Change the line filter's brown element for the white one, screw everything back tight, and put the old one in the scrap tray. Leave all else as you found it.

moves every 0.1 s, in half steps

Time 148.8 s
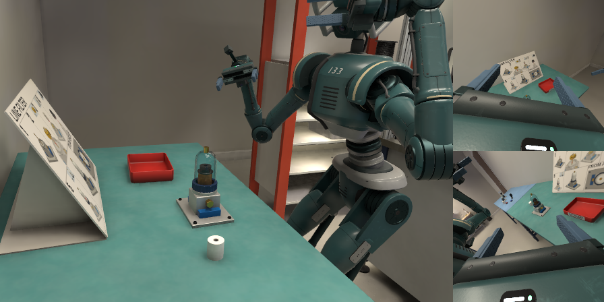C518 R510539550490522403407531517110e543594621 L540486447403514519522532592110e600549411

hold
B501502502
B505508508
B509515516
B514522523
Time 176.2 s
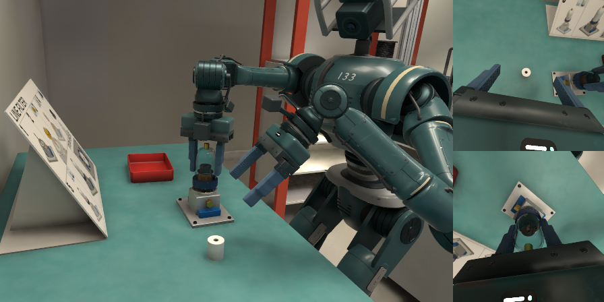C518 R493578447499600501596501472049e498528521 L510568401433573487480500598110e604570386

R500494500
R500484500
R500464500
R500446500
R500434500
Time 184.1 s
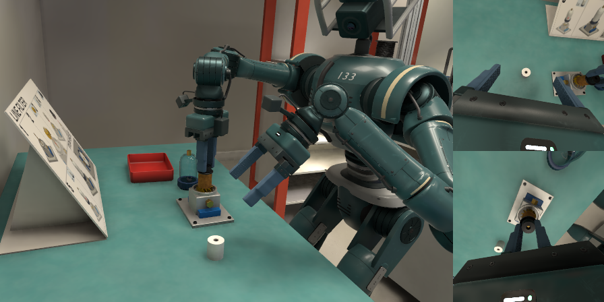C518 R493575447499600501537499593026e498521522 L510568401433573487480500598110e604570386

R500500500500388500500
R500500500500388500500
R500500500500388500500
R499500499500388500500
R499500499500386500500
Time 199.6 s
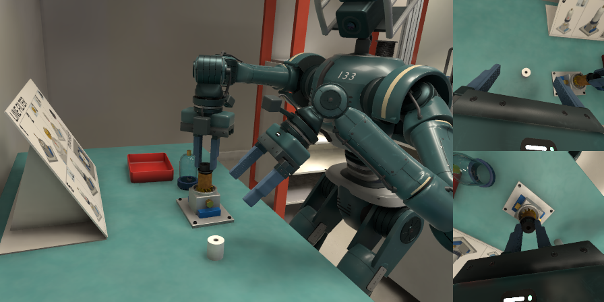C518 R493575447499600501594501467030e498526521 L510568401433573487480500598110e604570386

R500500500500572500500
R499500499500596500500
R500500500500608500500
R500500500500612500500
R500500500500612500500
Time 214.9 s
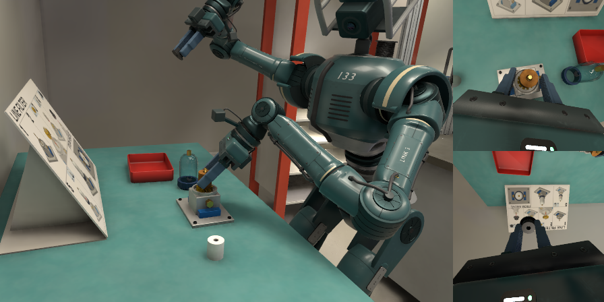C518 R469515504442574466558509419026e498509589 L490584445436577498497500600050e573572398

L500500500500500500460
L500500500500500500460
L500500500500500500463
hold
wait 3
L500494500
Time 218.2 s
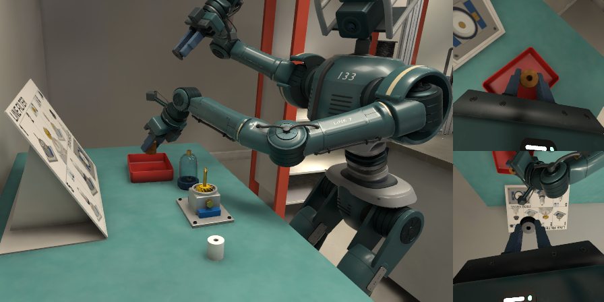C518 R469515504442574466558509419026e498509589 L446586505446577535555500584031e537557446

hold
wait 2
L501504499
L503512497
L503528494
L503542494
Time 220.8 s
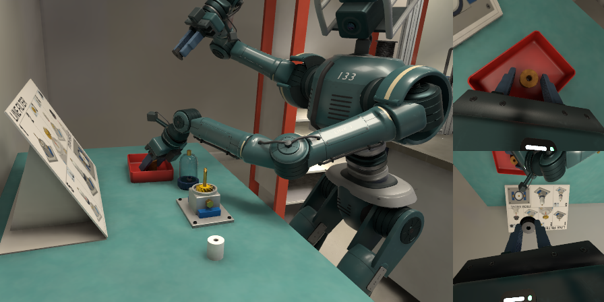C518 R469515504442574466558509419026e498509589 L447599504446576535555500584052e540564446

L501450499
L502422496
L508402485499496499500
L517396468500490500500
L531400442500482500500
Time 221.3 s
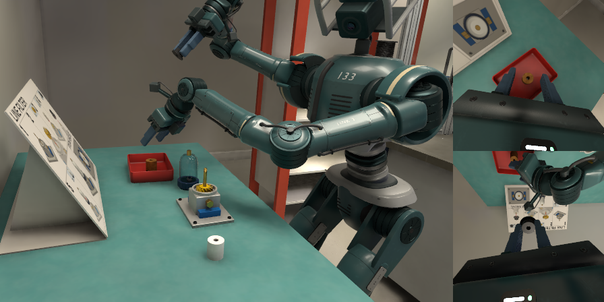C518 R469515504442574466558509419026e498509589 L450576499444576532551500586052e538556440

L545416419500476500500e515488427
L552444405500470503500e525506423
L553474401501468501518
L553492398501470501500
L555500397500470500500
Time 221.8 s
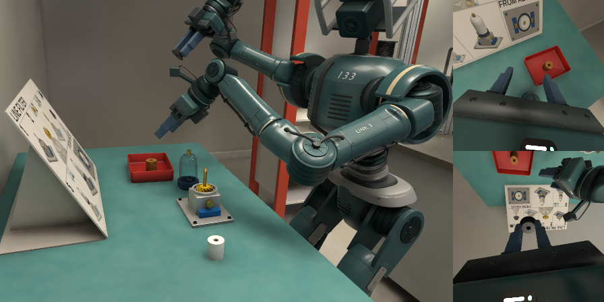C518 R469515504442574466558509419026e498509589 L464565474436575517526501597067e545557420

L556504398500468500500
L556502398501468501500
L556504398501468501500
L558504397500470500500
L558504397500470500500
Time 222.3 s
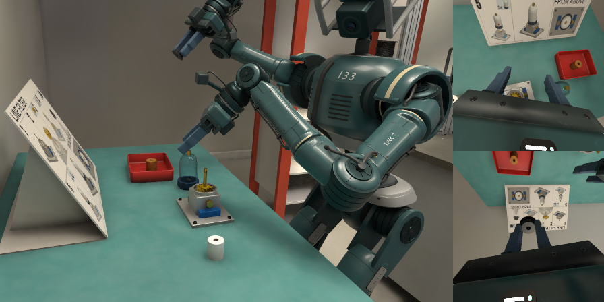C518 R469515504442574466558509419026e498509589 L480565447433574498498501600070e560561403

L556504398499468501500
L556502398499468501500
L559504398500468500500
L559504398501470501500
L557508400501470501500
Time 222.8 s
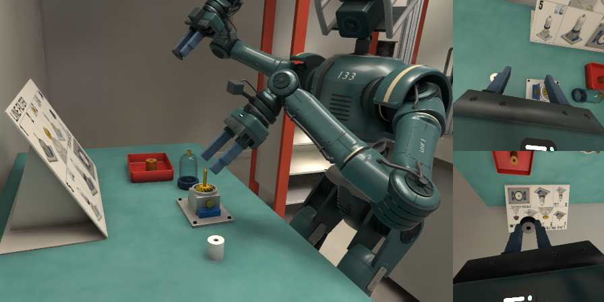C518 R469515504442574466558509419026e498509589 L496565420434572479470500595070e578562390

L556520404500470500500
L551536413500472500500
L537554437500480500500
L522566461500488500500
L509570483
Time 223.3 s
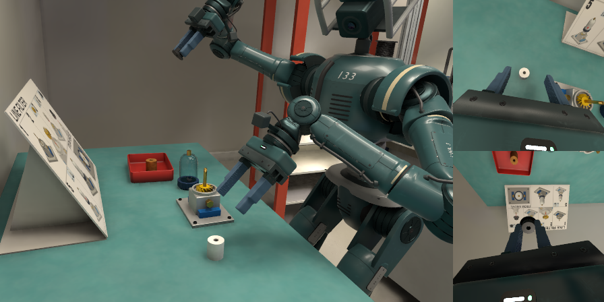C518 R469515504442574466558509419026e498509589 L507578403439572467452500588070e598564384

L502566496
L500548500
L500528500
L500512500
hold
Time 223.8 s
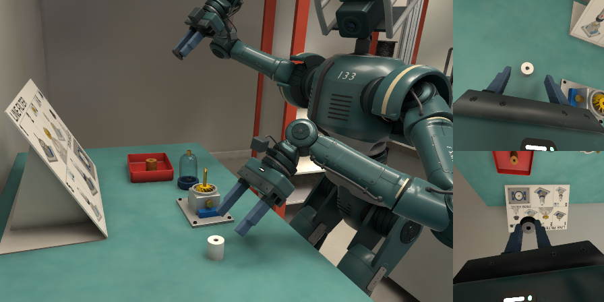C518 R469515504442574466558509419026e498509589 L507587403439572467452500588070e602567385

hold
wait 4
L499504499
L494508497501500501480
L488522492
L481532488
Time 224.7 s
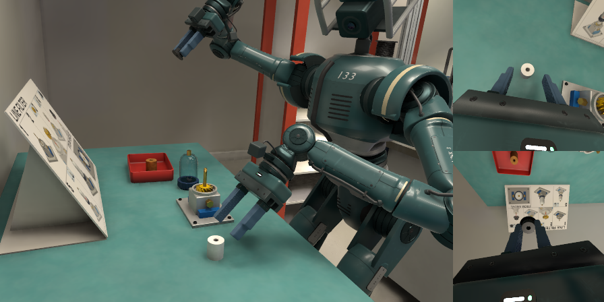C518 R469515504442574466558509419026e498509589 L505589402439572467452500588060e602568385

L477540486
L475542487
L476538489
L483528491
L490516495
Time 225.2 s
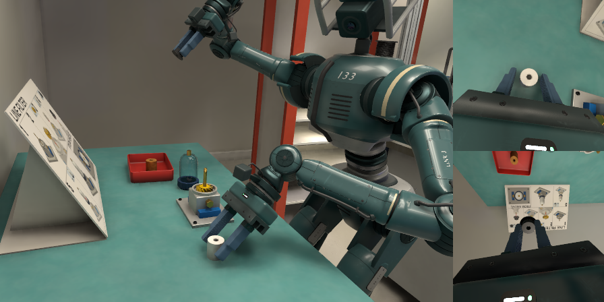C518 R469515504442574466558509419026e498509589 L499600398439572467452500588050e601571387

hold
hold
L500500500500500500460
L500500500500500500460
L500500500500500500460
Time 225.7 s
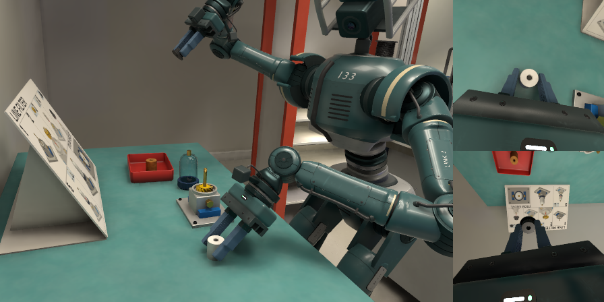C518 R469515504442574466558509419026e498509589 L499600398439572467452500588038e600572387

L500500500500500500462
hold
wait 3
L500492500
L500480500
L500454500
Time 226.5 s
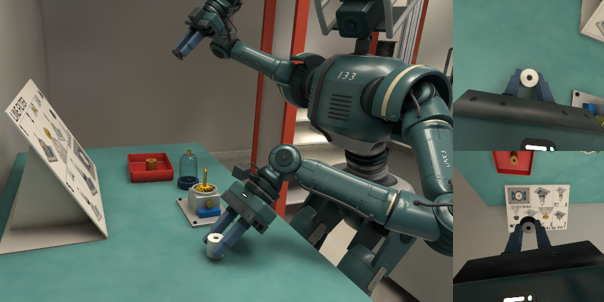C518 R469515504442574466558509419026e498509589 L499598398439572467452500588030e600571387

L500428500
L498408504
L498404515499504499500
L492408542497512500500
L487422569499520501500
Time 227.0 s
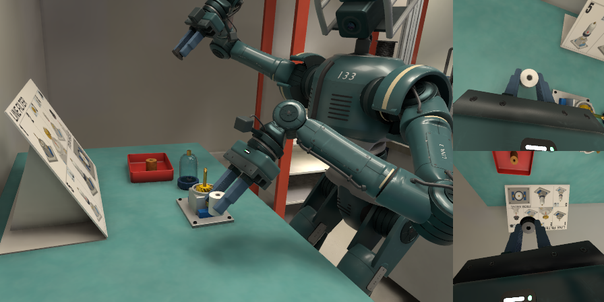C518 R469515504442574466558509419026e498509589 L498575403438572469456500590030e592565386

L483448591500526500500
L481474604500530500500
L479492611500532500500
L480498609500532500500
L482502605500530500500
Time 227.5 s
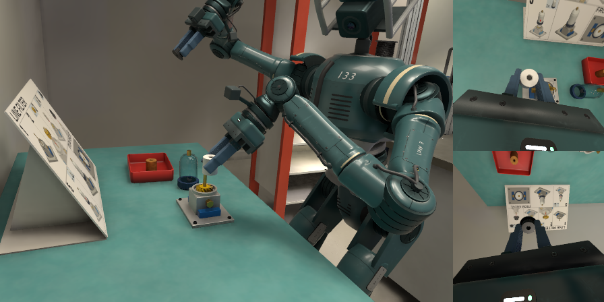C518 R469515504442574466558509419026e498509589 L492568430432572487481501598030e577565392

L485504594500528500500
L490506566500520500500
L493506536501510501500
L496504514501504501500
hold
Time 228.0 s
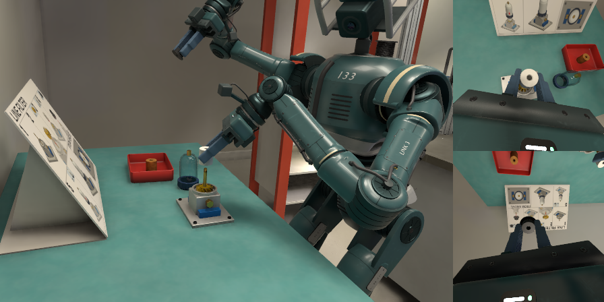C518 R469515504442574466558509419026e498509589 L490569445430572497496500600030e570566397

hold
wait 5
L500502500
L500508500
L500514500
L500516500
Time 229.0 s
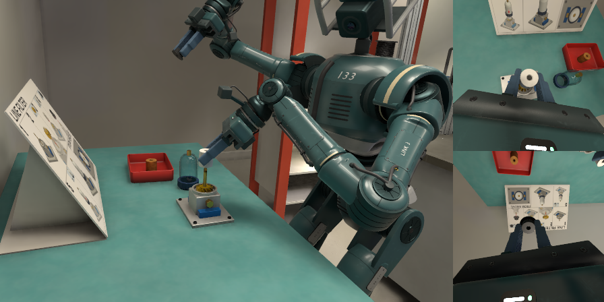C518 R469515504442574466558509419026e498509589 L490571445430572497497500600030e571567397

L500518500
L500518500
L500518500
L500522500
L501528499
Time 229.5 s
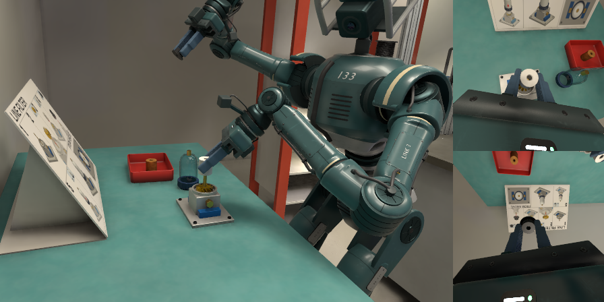C518 R469515504442574466558509419026e498509589 L490576445430572497497500600030e573570397

L501532499
L500532500
L499526501
L499518501
L500510500
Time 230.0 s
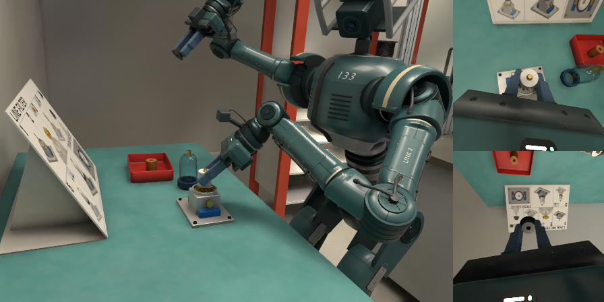C518 R469515504442574466558509419026e498509589 L490584445430572497497501600030e576573397

hold
L500504500501500499500
hold
hold
L500504500499500499522
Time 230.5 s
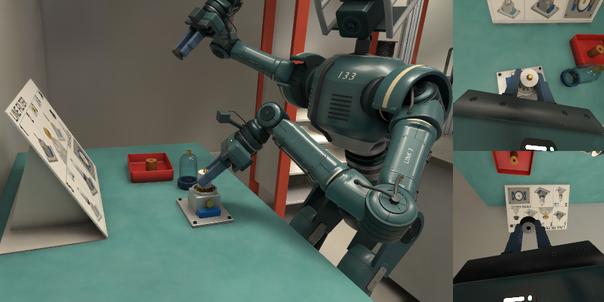C518 R469515504442574466558509419026e498509589 L490584445430572498497500600030e576573397

hold
hold
hold
hold
hold
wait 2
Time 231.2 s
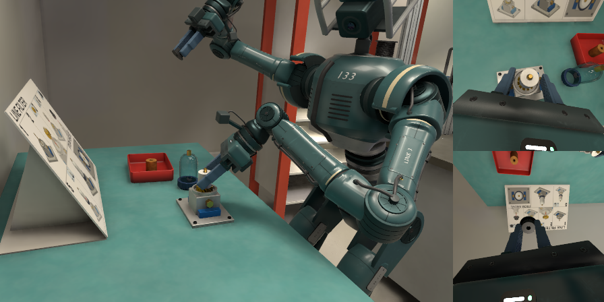C518 R469515504442574466558509419026e498509589 L490584445431572497497501600052e576573397

L503494500
L507488499
L516470499
L524454500
L530446497
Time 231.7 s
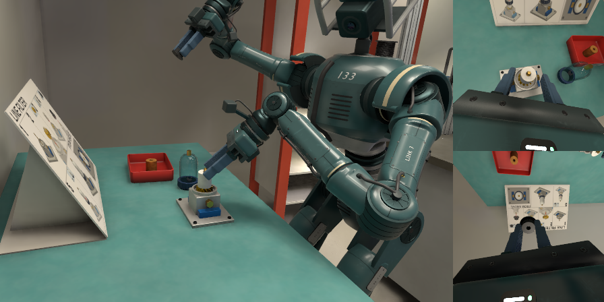C518 R469515504442574466558509419026e498509589 L493578445431572497497500600052e575571396

L530450489
L527462465500496500500
L526478439500492500540
R500502497 L527490414500490497540
R503508492501500499500 L528494399500490497540
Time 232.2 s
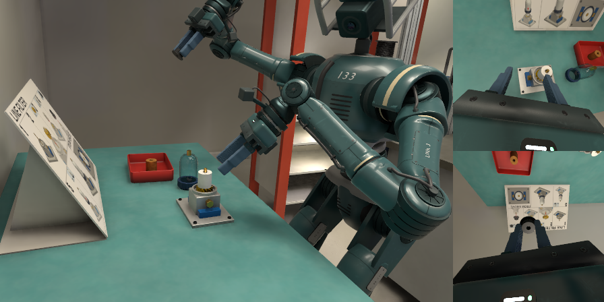C518 R469515503442574466558509419026e498509589 L501569430431573494491500600068e583565389

R511524474506500492500 L528496391500490497540
R518542454508500485500 L528498391500488497537
R525558435514498479500e481490437 L527498395500488497500
R529568425517496477500 L524498408500490500500
R532570420521490478500 L517498436500492500500
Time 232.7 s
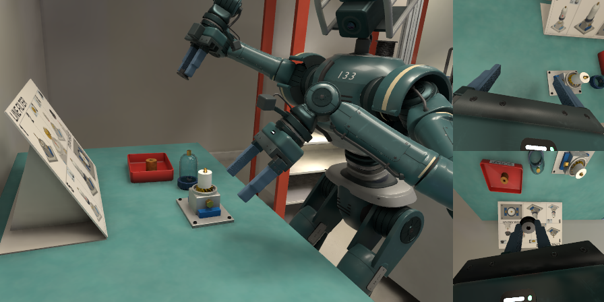C518 R475529488455586475561509421026e494507575 L509568404433573487481500598110e606558381

R532574420522482480500 L510498464
R532574420524478479500 L502498485
R534572421522476480500
R534570421521474478500
R532570420521472478500
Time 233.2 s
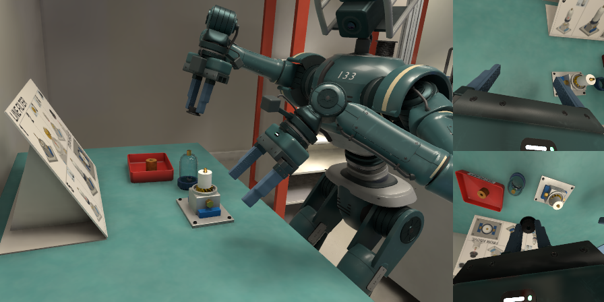C518 R484549467478597488578511439026e491512550 L510567401434573487480500598110e609557380

R532572420520472477500
R532570422518474478500
R530566429515474478500
R527560438512472481500
R516550458508474488500
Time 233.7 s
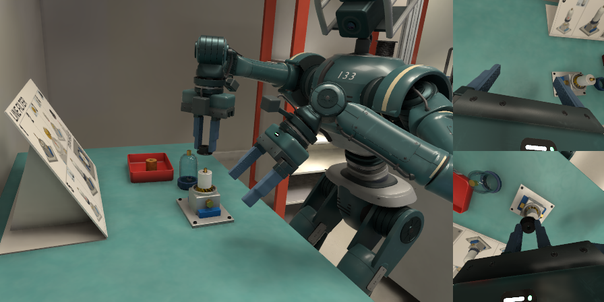C518 R492565449497600500591503460026e497521524 L510568401434574487480500598110e609557380

R508536479503478494500
R502520493499486499500
R499510499500494500500
R499502501500498500500
R500500500
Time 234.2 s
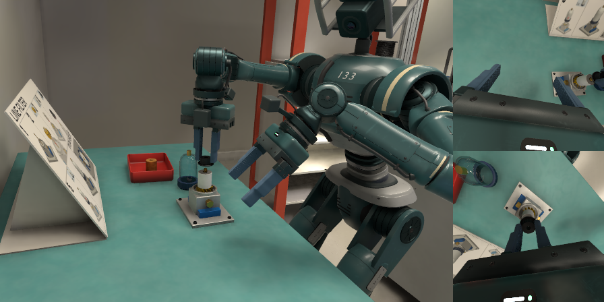C518 R493570447500600501596501471026e498524521 L510568401433573487480500598110e609557380

hold
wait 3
R500502500
R500510500
R501518501
R500520500
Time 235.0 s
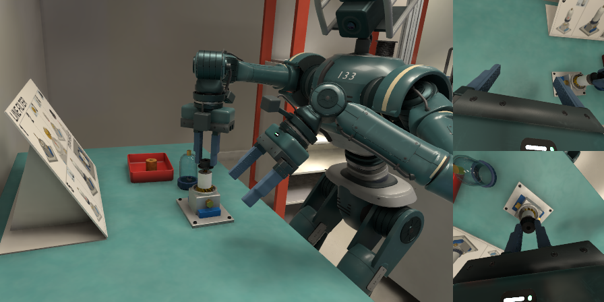C518 R493573447500600501596501470026e498525521 L510568401434574487480500598110e609557380

R500516500
R500510500
hold
R500506500
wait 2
R500506500500518500500
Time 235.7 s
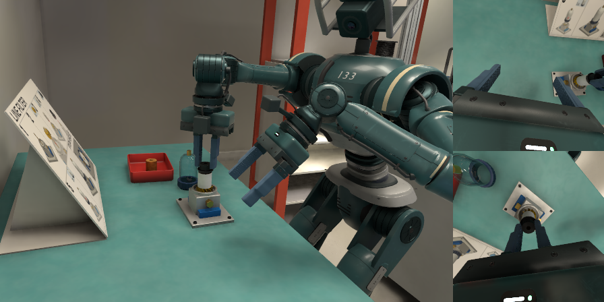C518 R493574447500600501595501469026e498526521 L510567401433573487480500598110e609557380

R500506500500540500500
R500506500500570500500
R500506500500598500500
R500506500500610500500
R500506500501612501500
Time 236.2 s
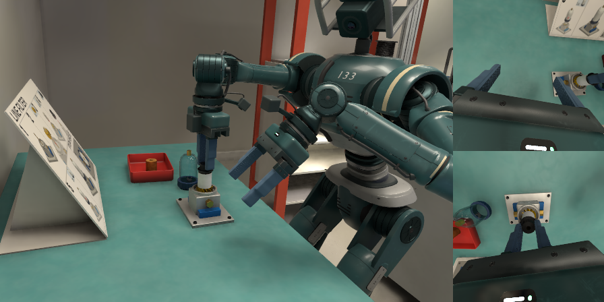C518 R493574447500600501547501411026e498525521 L510568401433573487480500598110e609557380

R500506500501614501500
R500506500500614500500
R500506500500614500500
R500506500501614501500
R500504500501614501500
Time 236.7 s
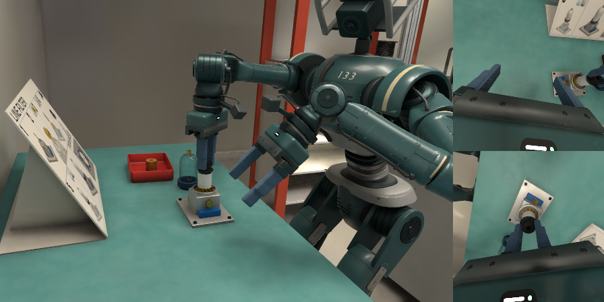C518 R493574447499600501447501415026e498525521 L510567401433573487480500598110e609557380

R500504500500614500500
R500504500500614500500
R500504500501614501500
R500502500501614501500
R500502500501614501500
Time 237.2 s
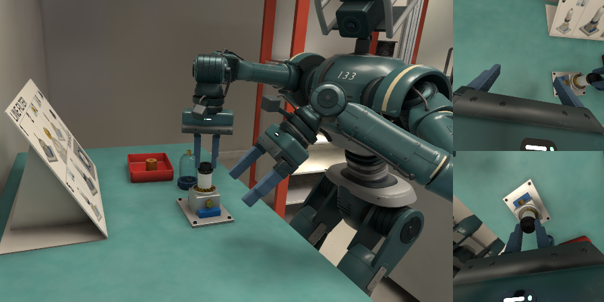C518 R493574447500600502400500503026e498524521 L510568401434573487480500598110e609557380

R500500500500614503500
R500500500500612503500
R500500500500612503500
R500498500500614503500
R500498500501614501500
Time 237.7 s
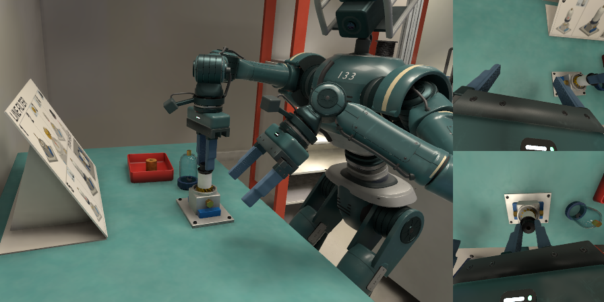C518 R493574447499600501443499582026e498523521 L510568401434574487480500598110e609557380

R501498501501612501500
R500496500501612501500
R500496500501612501500
R501496499500612503500
R501494499500612503500
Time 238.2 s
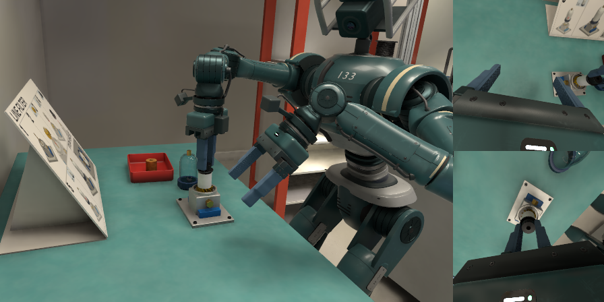C518 R493574447499600502551499586026e499521521 L510568401434574487480500598110e609557380

R501494499500612500500
R501494499500606500500e504486502
R501492499499580501500
R501492499499550501500
R501492499499524501500
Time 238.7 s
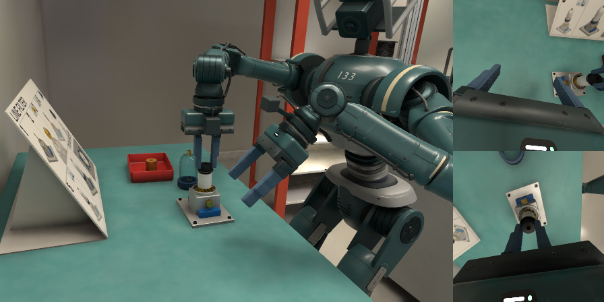C518 R493574447499600502595500530026e499519521 L510568401434574487480500598110e609557380

R501492499500508500500
hold
hold
R501492499499482499513
R501492499499460499500
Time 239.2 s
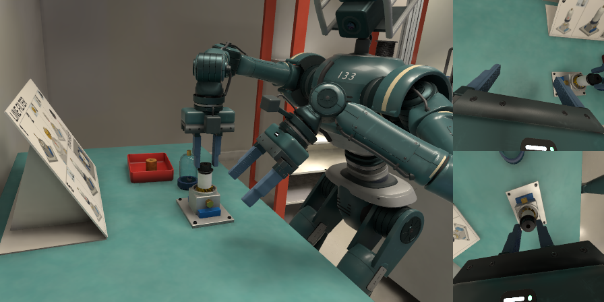C518 R493574446500600502594500533032e499519521 L510567401434574487480500598110e609557380

R500500503500430500500
R499506501500404500500 L500502500
R499504501500392500500
R500502500501390499500
R500500500501388499500
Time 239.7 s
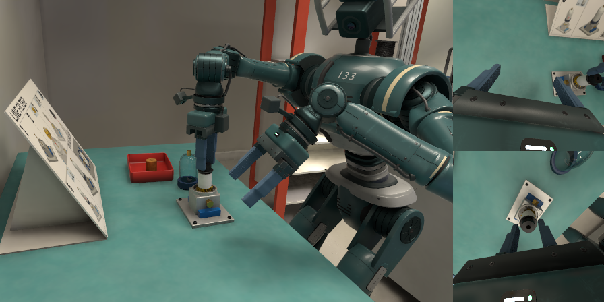C518 R493574447500600502528498596039e499520521 L510568401434573487480500598110e609557380

R500502500500388500500
R500502500499388499500
R500502500500388497500
R500500500500388500500
R500500500500390500500
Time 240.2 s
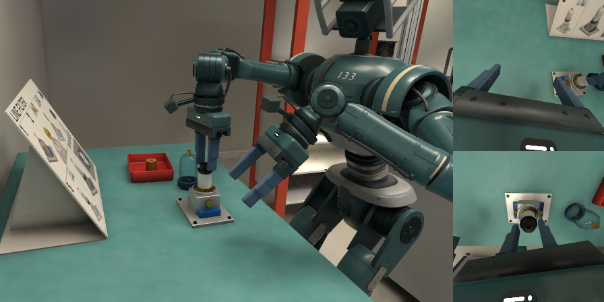C518 R493574447499600502432498573039e498522521 L510568401434574487480500598110e609557380

R500500500500390500500
R500502500500388500500
R500502500500388500500
R499502501501390499500
R500500500501390499500
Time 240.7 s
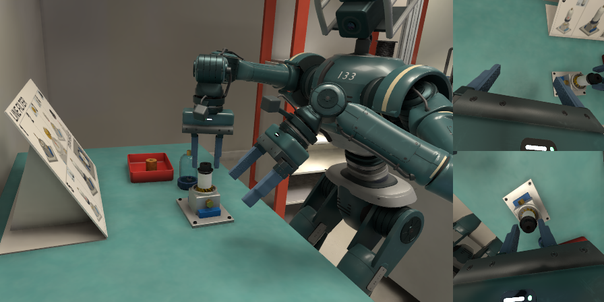C518 R493574447499600502402499480039e498523521 L510568401434573487480500598110e609557380

R500500500499388499500
R500500500499388499500
R500502500500388500500
R501502499500388500500
R500500500501390499500
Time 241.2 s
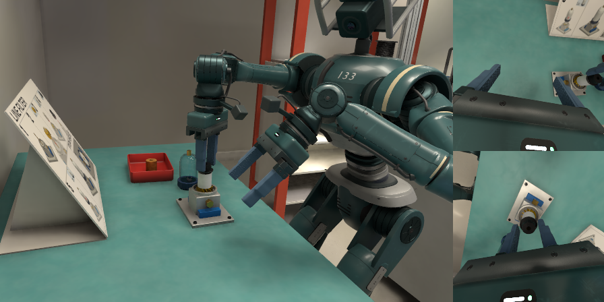C518 R493574447499600501467501405039e498525521 L510568401434573487480500598110e609557380

R499500501501390499500
R500502500500388500500
R500502500500388500500
R500500500501388499500
R501500499501390499500
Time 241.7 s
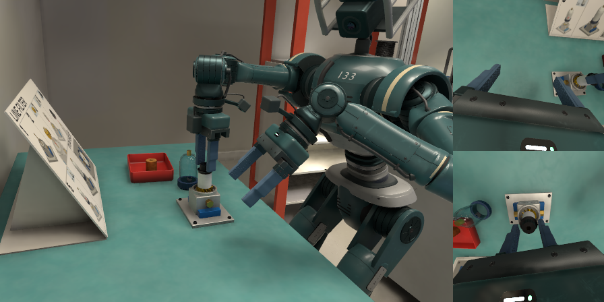C518 R493575447499600501556502417039e498526521 L510568401434573487480500598110e609557380

R501502499499394499500
R500502500499416499500
R499500501500448500461
R500500500501492501500
R500500500501530501500
